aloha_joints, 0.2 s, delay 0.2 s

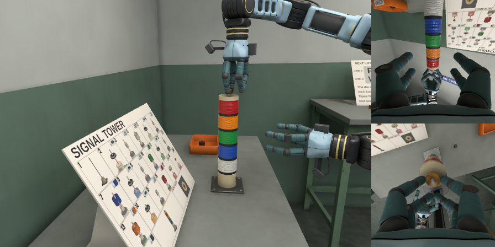R joints 113 29 -106 87 110 -87 161, 506 -115 312, 0 0 -100, -29 -96 0, 25, tips 19 -21 131, 19 21 131, -19 8 127, -19 -7 127. L joints 22 32 -86 119 -66 -57 1, 398 -51 188, 88 -48 0, 48 88 0, 76, tips 19 46 131, 19 -46 131, -19 -46 131, -19 46 131. Torso joints 719. Base. Camera 551 650 407, 13 -96 -25, -99 -13 -2
[0.389, 0.553, -1.494, 2.081, -1.153, -0.996, 0.017, 0.68, 0.019, 0.046, 0.131, 0.019, -0.046, 0.131, -0.019, -0.046, 0.131, -0.019, 0.046, 0.131, 1.977, 0.510, -1.850, 1.520, 1.922, -1.520, 2.819, 0.23, 0.019, -0.021, 0.131, 0.019, 0.021, 0.131, -0.019, 0.008, 0.127, -0.019, -0.007, 0.127, 0.719, 0.000, 0.000, 0.000]

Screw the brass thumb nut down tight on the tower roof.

[0.389, 0.554, -1.494, 2.081, -1.154, -0.996, 0.017, 0.68, 0.019, 0.047, 0.131, 0.019, -0.046, 0.131, -0.019, -0.046, 0.131, -0.019, 0.046, 0.131, 1.920, 0.565, -1.778, 1.524, 1.861, -1.569, 1.798, 0.29, 0.019, -0.024, 0.131, 0.019, 0.025, 0.131, -0.019, 0.019, 0.129, -0.019, -0.019, 0.129, 0.719, 0.000, 0.000, 0.000]
